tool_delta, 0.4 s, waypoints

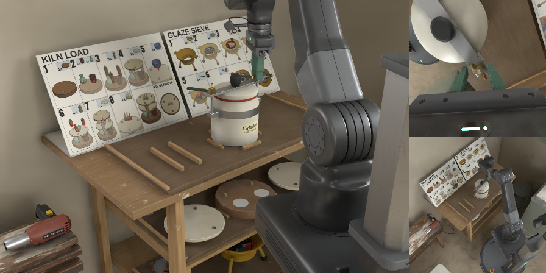R 149 460 1405, 0 100 0, -17 0 98, 38. Base. Camera 1473, 0 43 90, 100 1 0

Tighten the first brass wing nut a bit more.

R524487450499500482500 B500500500
